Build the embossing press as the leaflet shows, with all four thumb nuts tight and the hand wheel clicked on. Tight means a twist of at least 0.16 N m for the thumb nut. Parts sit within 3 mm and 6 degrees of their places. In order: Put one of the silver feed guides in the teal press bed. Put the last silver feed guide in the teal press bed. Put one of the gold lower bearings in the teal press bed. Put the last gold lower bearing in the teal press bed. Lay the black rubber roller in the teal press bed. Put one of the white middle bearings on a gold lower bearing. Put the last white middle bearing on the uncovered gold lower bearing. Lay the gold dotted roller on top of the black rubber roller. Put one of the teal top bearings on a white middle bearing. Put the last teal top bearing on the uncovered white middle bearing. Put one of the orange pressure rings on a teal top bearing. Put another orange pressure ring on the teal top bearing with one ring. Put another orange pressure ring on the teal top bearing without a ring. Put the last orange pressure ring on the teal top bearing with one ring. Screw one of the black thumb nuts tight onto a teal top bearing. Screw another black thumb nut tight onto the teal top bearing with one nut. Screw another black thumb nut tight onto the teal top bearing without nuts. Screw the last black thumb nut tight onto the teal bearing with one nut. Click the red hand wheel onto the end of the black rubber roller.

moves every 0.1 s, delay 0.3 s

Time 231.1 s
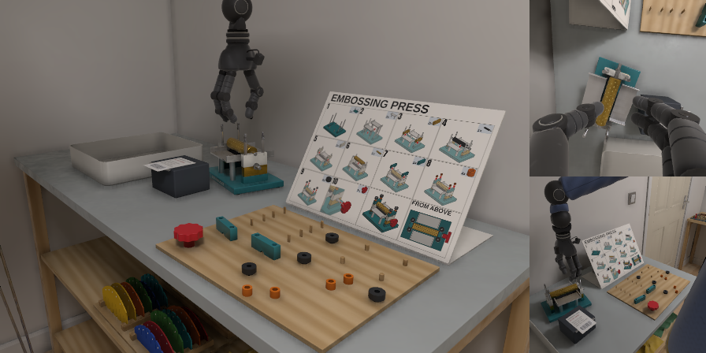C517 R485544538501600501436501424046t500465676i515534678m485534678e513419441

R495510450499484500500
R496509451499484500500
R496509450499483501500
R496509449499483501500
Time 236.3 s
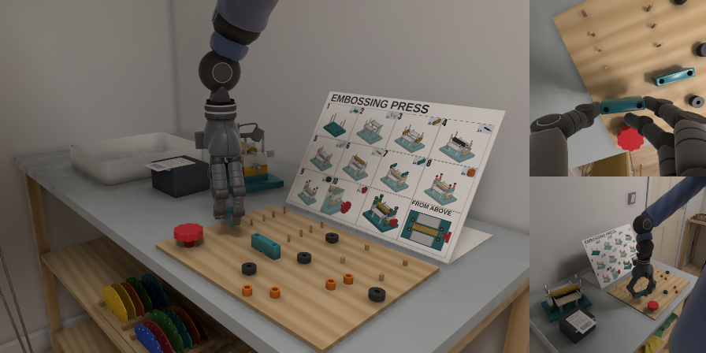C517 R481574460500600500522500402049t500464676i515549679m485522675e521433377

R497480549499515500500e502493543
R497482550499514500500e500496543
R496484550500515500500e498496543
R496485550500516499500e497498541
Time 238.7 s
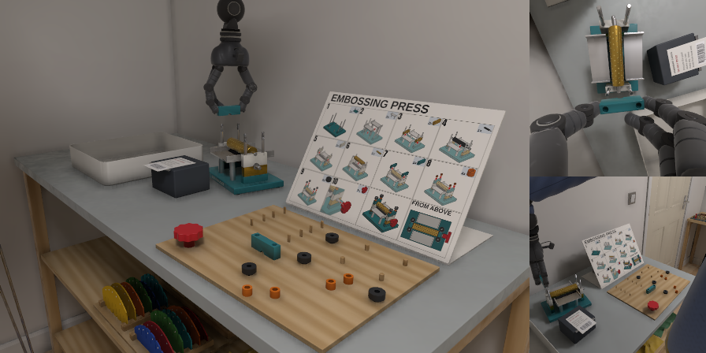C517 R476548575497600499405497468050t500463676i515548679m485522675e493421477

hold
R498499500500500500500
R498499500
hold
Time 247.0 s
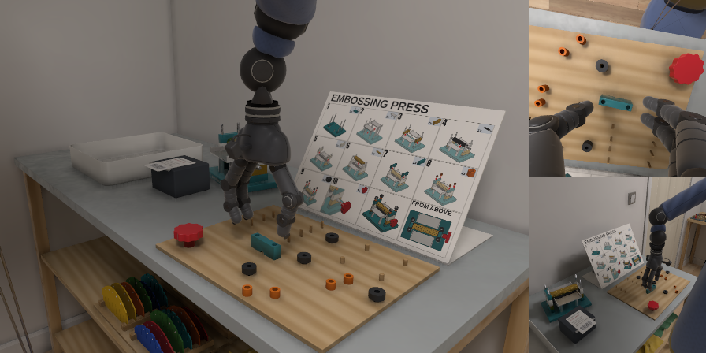C517 R501576437500600500426500568080t500448677i515551678m485550678e514433346

hold
R499498502
hold
hold
R499498500
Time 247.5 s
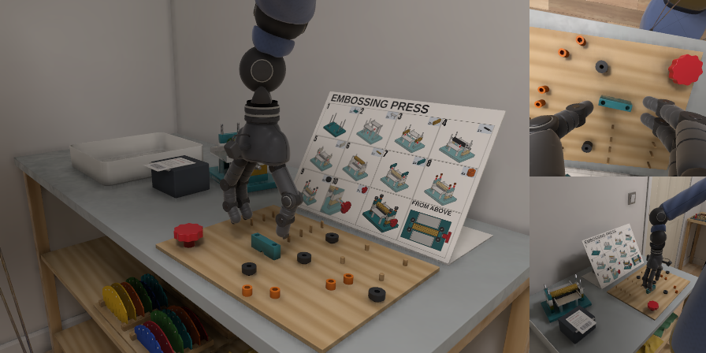C517 R501576437499600500426500568080t500448677i515551678m485550678e514433346

hold
R499499500t500502500i500498500m500498500
R499506499t500503500
R500514497500500499500t500502500
R500518498
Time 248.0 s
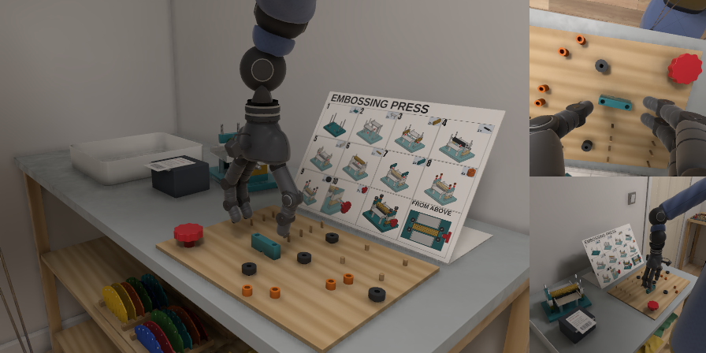C517 R501576437499600500426500568080t500448677i515550678m485550678e514433346

R500518499e500508505
R499514500
R498510500
R498505500
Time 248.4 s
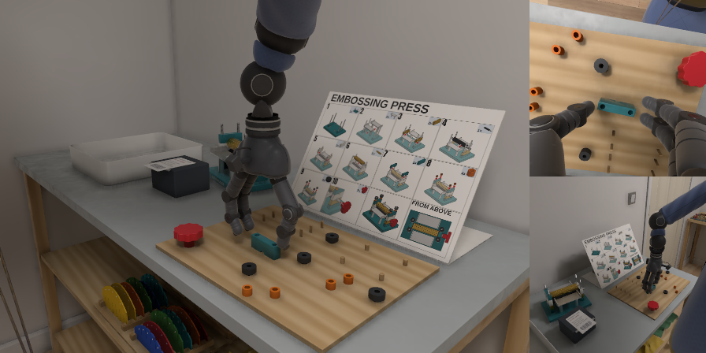C517 R502584436500600500426500568076t500450677i515549678m485549678e514437348

hold
hold
Rt500502500i500497500m500497500
R499499500t500511500i500489500m500489500
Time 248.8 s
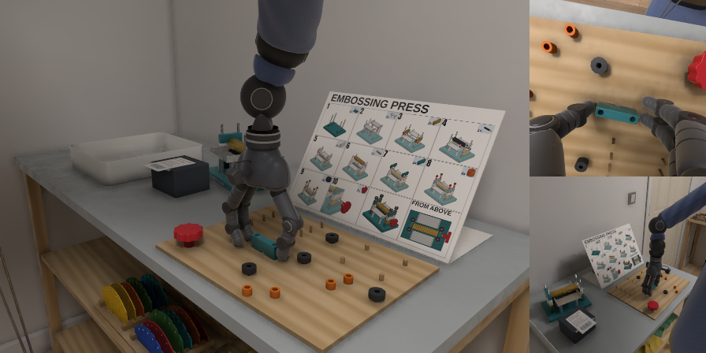C517 R502587436500600500426500568076t500450677i515549678m485549678e514438349

Rt500512500i500488500m500488500
Rt500507500i500494500m500494500
Rt500507498i500497499m500494499
Rt500519495i500490497m500484496
Rt500530491i500481495m500475494
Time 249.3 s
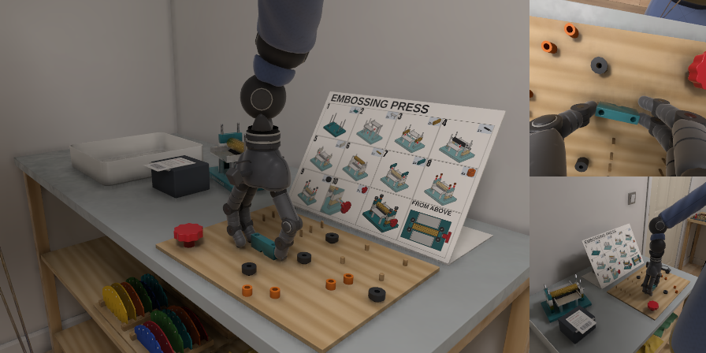C517 R502587436500600500426500568063t500456677i515539678m485544678e514438348

Rt500527492i500484496m500473494
Rt500529492i500486497m500465492
Rm500462491
Rt500526493m500462492
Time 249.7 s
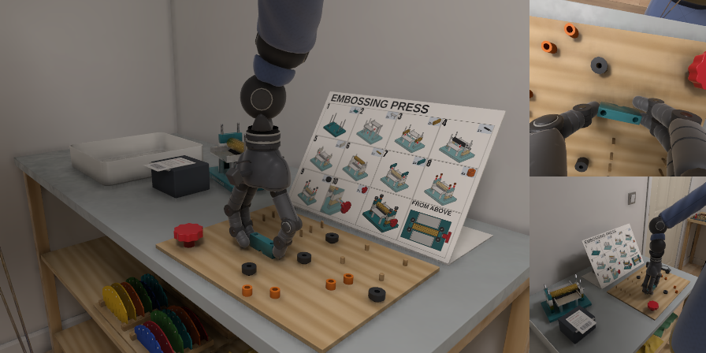C517 R502587436500600500426500568052t500462675i515526674m485547678e514438348

Rt500523494i500500501m500467494
Rt500520495i500503502m500469495
Rt500518495i500505502m500471495
Rt500516496i500505501m500472495
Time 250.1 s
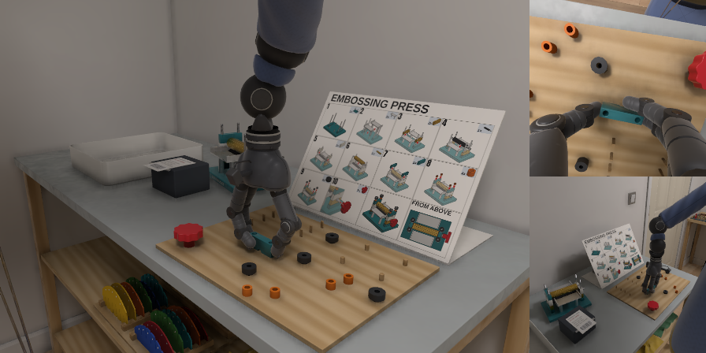C517 R502587436500600500426500568046t500464676i515517673m485549678e514438348

Rt500515497i500504501m500473496
Rm500469494
hold
hold
R499487499
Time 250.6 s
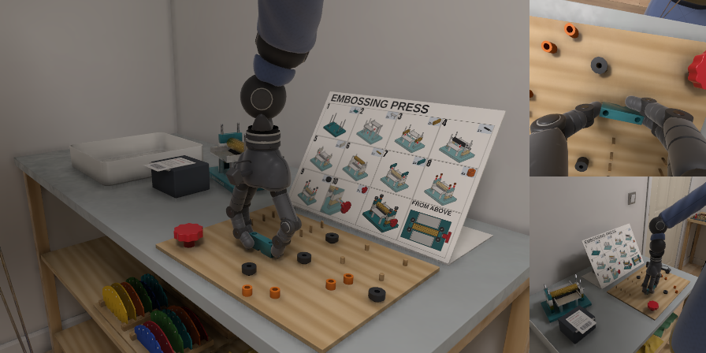C517 R502587436500600500426500568050t500463676i515522675m485548679e514438348

R499474500500499500500
R499470505500493500500t500516496i500501500m500472495
R497472509499486500500e504486505
R498472521499483500500e508485516
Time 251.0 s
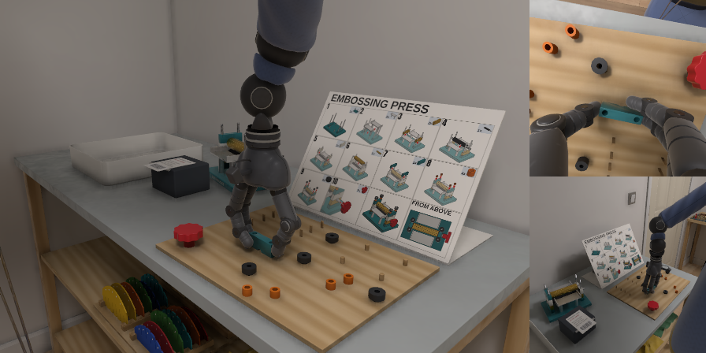C517 R502583436500600500426500567050t500462677i515523675m485547678e514436346

R498472532500482500500
R497475541500483501500t500517496m500471495
R496478547499484501500
R496480551499484500500e511493550
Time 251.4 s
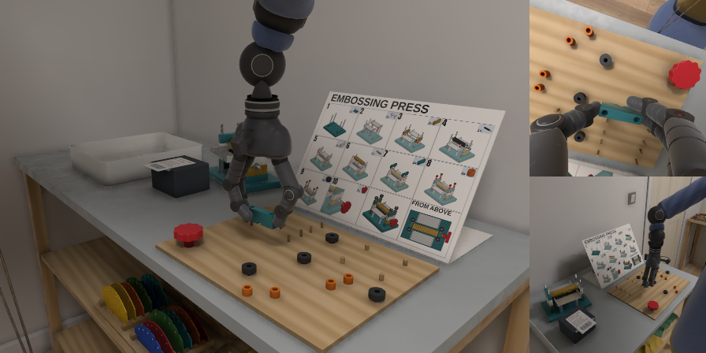C517 R501569445500600501412500547051t500462677i515523675m485547679e517430352

R496482552500483500500e509492550
R496484552500483500500e507492549
R496484552500483500500e505492549
R496484552500482500500
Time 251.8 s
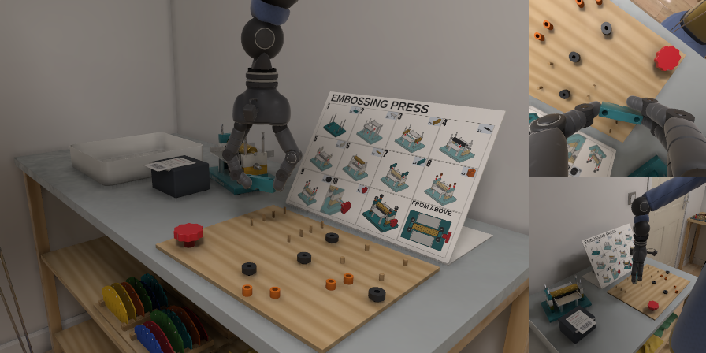C517 R500561467499600500403499523051t500462677i515523675m485547679e521426373

R495484553500482500500
R495484552500482500500
R496484552501482500500
R496484553501483500500e495491547
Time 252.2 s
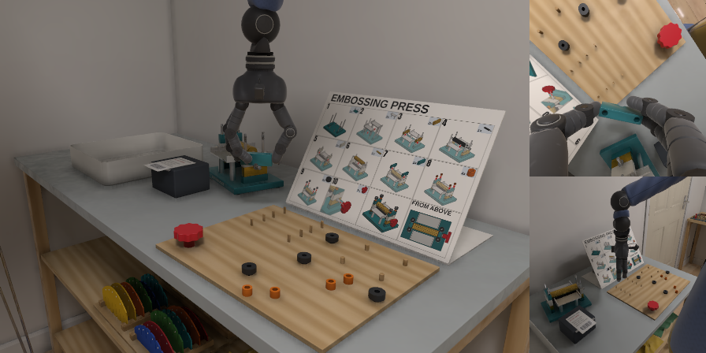C517 R499555490499600499400499496051t500462677i515523675m485547679e522423396

R496485552500484500500e492489551
R496485552500485500500e490491550
R496486552501486500500e488492548
R495493547501485500500
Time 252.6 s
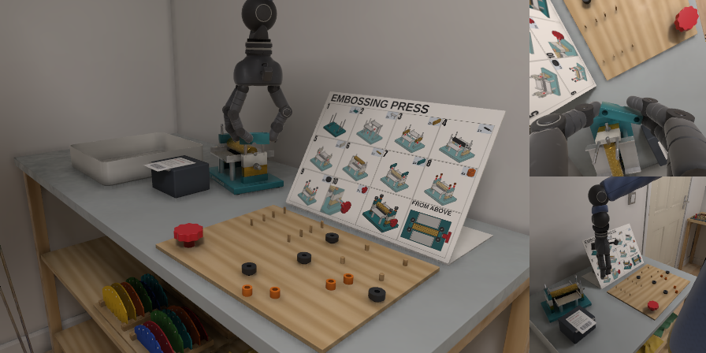C517 R497549514498600499405498469051t500462677i515523675m485547679e520419419

R497496540501483499500
R497505525500484499500
R498508513501488499500
R498506503501494500500
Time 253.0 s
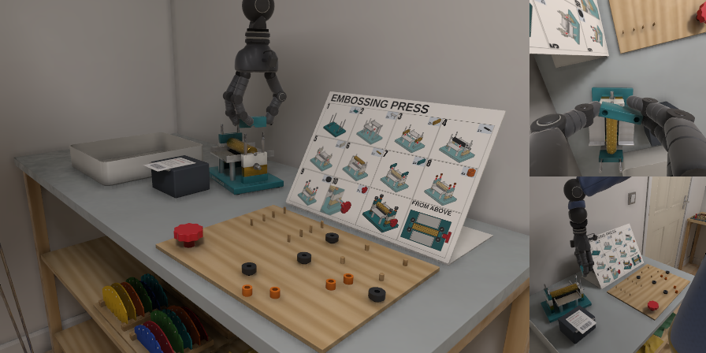C517 R496545533498600499413497450051t500462677i515523675m485547679e514415439

hold
hold
hold
R499499501
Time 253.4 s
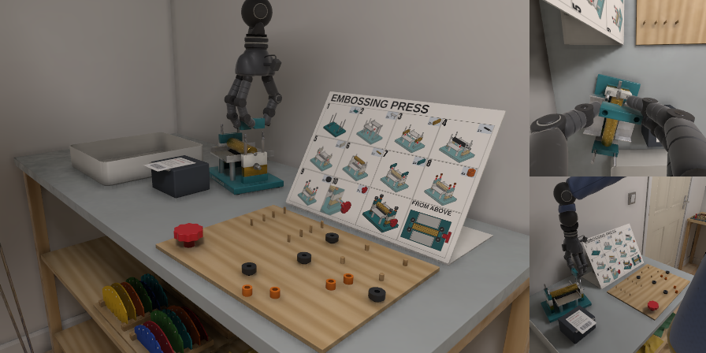C517 R496548538498600498422498437051t500462677i515523675m485547679e513416442

R500500500
R501501497501499500500
R502501496
R502502496
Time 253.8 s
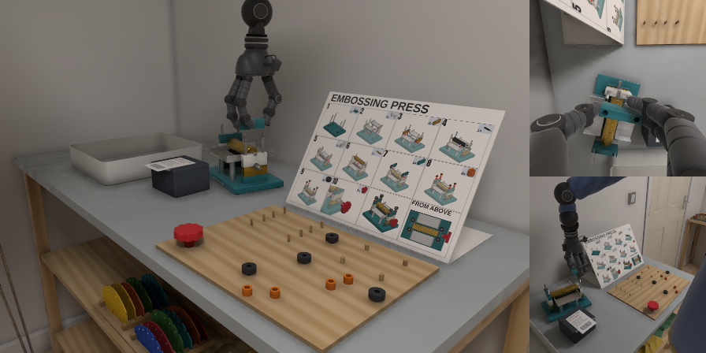C517 R496548538498600499422498438051t500462677i515523675m485547679e513416442

R501503498
R499503500
R498504501
R498504501
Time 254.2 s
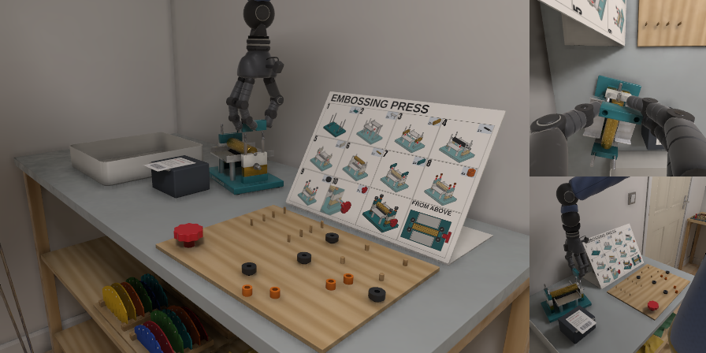C517 R498550536498600500422498437051t500462677i515523675m485547679e513417440

R499504500
R499503500
R498504500
R498504500
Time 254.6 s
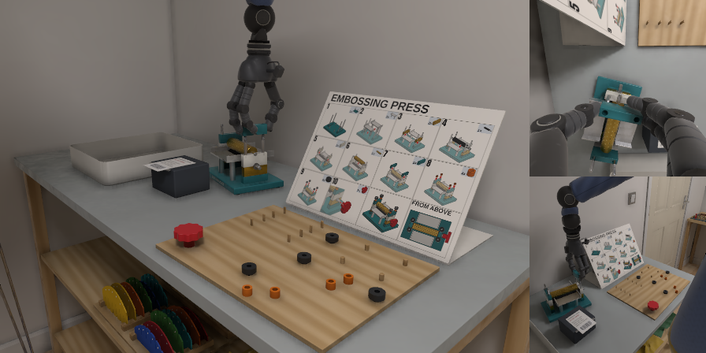C517 R498552537498600499422498437051t500462677i515523675m485547679e513419441

R498504500
R499504500
R499504500
R498504500
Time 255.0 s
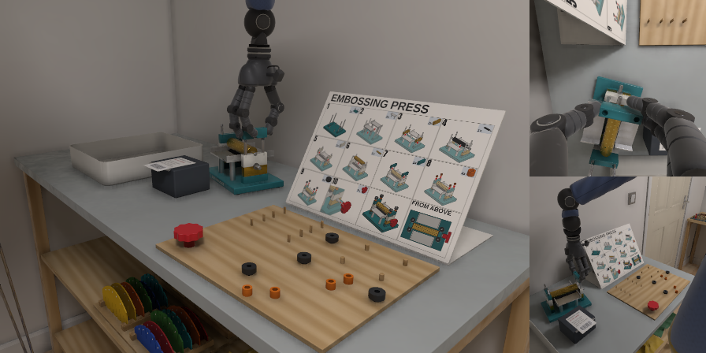C517 R498555537498600499422498437051t500462677i515523675m485547679e513421441

R498502500
hold
hold
R499508500
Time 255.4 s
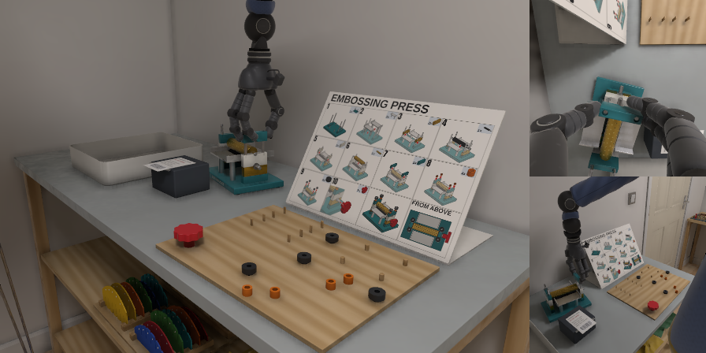C517 R498557537498600499422498437051t500462677i515523675m485547679e513422441

R499516500
R498516501
R499510501
R498505500
